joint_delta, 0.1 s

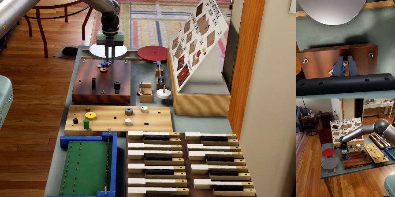R joints -45 53 3 73 -3 54 -41, 482 462 825, 0 0 -100, 100 -1 0, 13. Torso joints 484. Base. Camera 542 -1275 1673, 5 86 -51, 100 -4 5

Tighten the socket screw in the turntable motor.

R476501456497545501596487 B500500500
